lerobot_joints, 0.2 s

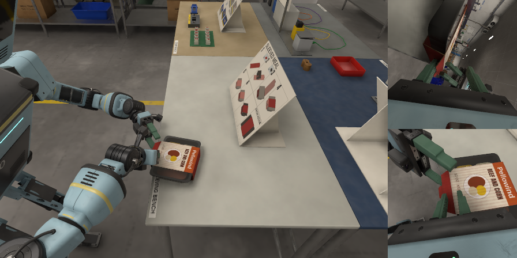R joints 113 13 -90 89 81 -45 -9, 542 128 917, 20 66 -73, 98 -13 15, 23. L joints 41 43 -16 115 91 -34 -125, 543 179 926, 60 -79 -12, 17 -2 98, 70. Torso joints 382. Base. Camera 730 -403 1593, -5 71 -70, 100 9 1
{"right_j1.pos": 112.9, "right_j2.pos": 13.2, "right_j3.pos": -90.1, "right_j4.pos": 89.2, "right_j5.pos": 81.5, "right_j6.pos": -45.1, "right_j7.pos": -8.7, "right_grip.pos": 21, "left_j1.pos": 40.8, "left_j2.pos": 42.7, "left_j3.pos": -16.2, "left_j4.pos": 114.7, "left_j5.pos": 91.2, "left_j6.pos": -34.0, "left_j7.pos": -124.5, "left_grip.pos": 63, "t1.pos": 381.9, "forward.pos": 0.0, "left.pos": 0.0, "turn_left.pos": 0.0}

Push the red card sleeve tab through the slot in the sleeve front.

{"right_j1.pos": 113.4, "right_j2.pos": 13.3, "right_j3.pos": -92.6, "right_j4.pos": 91.9, "right_j5.pos": 72.8, "right_j6.pos": -43.8, "right_j7.pos": -3.9, "right_grip.pos": 21, "left_j1.pos": 41.8, "left_j2.pos": 43.9, "left_j3.pos": -17.1, "left_j4.pos": 114.7, "left_j5.pos": 89.7, "left_j6.pos": -35.0, "left_j7.pos": -120.3, "left_grip.pos": 63, "t1.pos": 381.7, "forward.pos": 0.1, "left.pos": 0.0, "turn_left.pos": 0.0}
